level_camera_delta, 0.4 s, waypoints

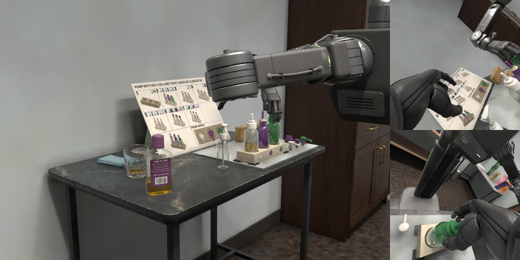R 286 257 1458, 0 100 0, 12 0 -99, 43, tips 13 12 104, 20 67 105, 5 67 105, -8 33 55, -18 33 50. L 82 175 1279, -8 77 64, 8 64 -76, 25, tips 6 -21 104, 17 -79 105, 5 -37 53, -9 -36 47, -17 -35 42. Base. Camera 397, 0 20 98, 100 1 0

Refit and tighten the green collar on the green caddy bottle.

R499498501500456499501t500500500i500500500m500500500r500500500l500500500 L499500499500500500501t500500500i500500500m500500500r500501500l500500500 B500500500
